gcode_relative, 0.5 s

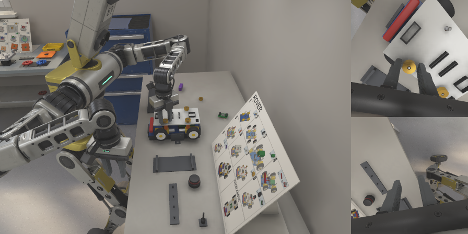R 329 -360 184, 0 -1 -100, -99 -14 0, 32. L 348 17 106, 0 0 -100, 66 75 0, 31. Base. Camera 665 -789 753, -26 76 -59, 95 30 -3

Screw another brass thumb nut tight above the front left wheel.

T2 G91 G1 X0.0 Y0.2 Z-0.8 A0.0 B-0.3 C60.4 S30.9
